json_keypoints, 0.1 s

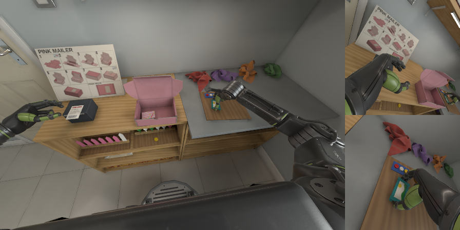R 549 -345 22, 0 0 -100, 94 -35 0, 73, tips 15 4 124, 23 92 125, 6 92 125, -10 40 61, -21 40 56. L 461 407 190, 29 -92 -26, -95 -30 0, 41, tips 15 -19 124, 23 -75 125, 6 -75 125, -10 -41 66, -21 -39 60. Base. Head -8 52. Camera 96 -10 542, 61 -9 -79, -14 -99 0
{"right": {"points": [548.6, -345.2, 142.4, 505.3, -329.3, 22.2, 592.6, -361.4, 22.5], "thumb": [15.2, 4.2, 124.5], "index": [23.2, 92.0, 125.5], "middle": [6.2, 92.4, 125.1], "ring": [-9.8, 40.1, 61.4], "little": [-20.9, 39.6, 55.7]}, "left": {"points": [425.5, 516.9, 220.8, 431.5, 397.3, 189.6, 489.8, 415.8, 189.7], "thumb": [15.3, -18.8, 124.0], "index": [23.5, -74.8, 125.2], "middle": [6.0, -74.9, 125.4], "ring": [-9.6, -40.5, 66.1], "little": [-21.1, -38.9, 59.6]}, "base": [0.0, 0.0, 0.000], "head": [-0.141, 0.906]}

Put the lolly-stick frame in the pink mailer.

{"right": {"points": [549.0, -345.7, 143.1, 512.4, -332.1, 23.1, 585.9, -359.2, 23.1], "thumb": [16.1, 22.4, 124.1], "index": [22.6, 83.2, 125.9], "middle": [5.7, 82.6, 125.0], "ring": [-9.8, 40.1, 58.8], "little": [-20.4, 40.2, 53.7]}, "left": {"points": [425.6, 516.8, 220.9, 431.7, 397.1, 189.6, 489.9, 415.7, 189.7], "thumb": [14.6, -19.1, 124.0], "index": [23.4, -74.9, 125.2], "middle": [6.0, -75.0, 125.3], "ring": [-9.6, -40.8, 65.9], "little": [-20.9, -38.8, 59.7]}}
